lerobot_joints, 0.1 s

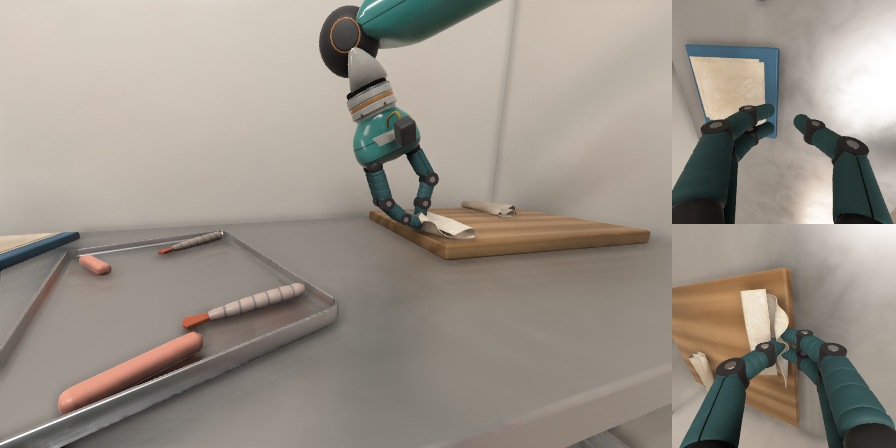R joints 135 61 -110 101 101 -91 -22, 505 -251 894, -6 -41 -91, 12 90 -42, 0, tips 0 -7 147, 12 5 148, -12 4 147. L joints 112 93 -75 114 96 -81 47, 507 311 935, 21 0 -98, -98 1 -21, 21, tips 0 20 145, 12 -19 147, -12 -18 147. Torso joints 382. Base. Head -18 12. Camera 184 -29 959, 93 -30 -21, -31 -95 0
{"right_j1.pos": 135.0, "right_j2.pos": 61.5, "right_j3.pos": -110.1, "right_j4.pos": 101.0, "right_j5.pos": 101.0, "right_j6.pos": -91.0, "right_j7.pos": -21.8, "right_grip.pos": 0, "right_thumb_x.pos": 0.0, "right_thumb_y.pos": -7.2, "right_thumb_z.pos": 146.8, "right_index_x.pos": 11.5, "right_index_y.pos": 4.6, "right_index_z.pos": 148.3, "right_middle_x.pos": -11.5, "right_middle_y.pos": 3.5, "right_middle_z.pos": 147.3, "left_j1.pos": 112.0, "left_j2.pos": 92.7, "left_j3.pos": -75.5, "left_j4.pos": 114.1, "left_j5.pos": 95.6, "left_j6.pos": -80.9, "left_j7.pos": 47.3, "left_grip.pos": 17, "left_thumb_x.pos": 0.0, "left_thumb_y.pos": 19.5, "left_thumb_z.pos": 145.4, "left_index_x.pos": 11.5, "left_index_y.pos": -18.6, "left_index_z.pos": 146.9, "left_middle_x.pos": -11.5, "left_middle_y.pos": -18.3, "left_middle_z.pos": 146.9, "t1.pos": 382.2, "forward.pos": 0.0, "left.pos": 0.0, "turn_left.pos": 0.0, "pan.pos": -17.9, "tilt.pos": 12.0}

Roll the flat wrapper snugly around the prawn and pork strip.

{"right_j1.pos": 135.0, "right_j2.pos": 62.4, "right_j3.pos": -109.8, "right_j4.pos": 101.6, "right_j5.pos": 101.0, "right_j6.pos": -90.4, "right_j7.pos": -22.0, "right_grip.pos": 0, "right_thumb_x.pos": 0.0, "right_thumb_y.pos": 1.6, "right_thumb_z.pos": 143.3, "right_index_x.pos": 11.5, "right_index_y.pos": -4.1, "right_index_z.pos": 144.5, "right_middle_x.pos": -11.5, "right_middle_y.pos": -2.5, "right_middle_z.pos": 144.9, "left_j1.pos": 112.0, "left_j2.pos": 92.7, "left_j3.pos": -75.5, "left_j4.pos": 114.2, "left_j5.pos": 95.6, "left_j6.pos": -80.9, "left_j7.pos": 47.4, "left_grip.pos": 17, "left_thumb_x.pos": 0.0, "left_thumb_y.pos": 19.2, "left_thumb_z.pos": 145.5, "left_index_x.pos": 11.5, "left_index_y.pos": -18.8, "left_index_z.pos": 147.1, "left_middle_x.pos": -11.5, "left_middle_y.pos": -18.4, "left_middle_z.pos": 146.9, "t1.pos": 382.2, "forward.pos": 0.1, "left.pos": -0.1, "turn_left.pos": 0.0, "pan.pos": -17.9, "tilt.pos": 12.0}
